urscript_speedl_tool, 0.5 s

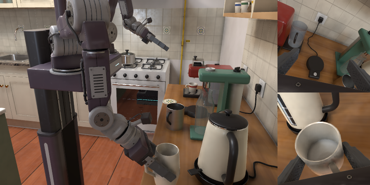R 83 433 539, 70 71 11, 15 0 -99, 83. L 149 179 1251, 78 50 -38, -28 -25 -93, 110. Camera 535, 0 34 94, 100 0 0

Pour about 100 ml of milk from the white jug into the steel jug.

speedl(in_tool([0.002, -0.002, -0.001, 0.00, 0.00, 0.00]), a=5) # right
rq_move(87) # right
speedl(in_tool([0.000, 0.001, 0.001, 0.00, 0.00, 0.00]), a=5) # left
rq_move(0) # left
